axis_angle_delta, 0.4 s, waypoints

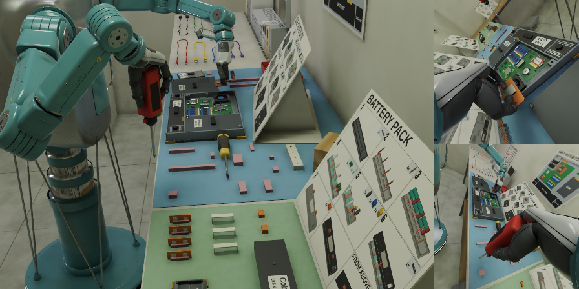R 335 -395 239, -2 15 -99, 62 78 10, 35, tips 16 13 124, 22 63 126, 3 64 125. L 519 151 60, 3 0 -100, 2 100 0, 9, tips 18 -30 107, 18 -63 107, 6 -45 63. Base. Camera 451 -1414 624, 2 89 -45, 100 -5 -5

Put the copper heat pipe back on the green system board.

right position: 0.0 -0.1 0.1; rotation: 0.47 -0.69 0.55 0.2; gripper: 2.1; thumb: 0.5 4.4 -1.4; index: -0.2 -2.8 -1.3; middle: 0.1 -1.5 -0.7
left position: -1.1 -9.6 0.2; rotation: -0.40 0.92 0.00 1.3; gripper: 0.0; thumb: 0.1 -1.1 -0.6; index: 0.2 1.1 -0.5; middle: 0.0 0.0 0.0
base: 0.0 -0.1 0.0
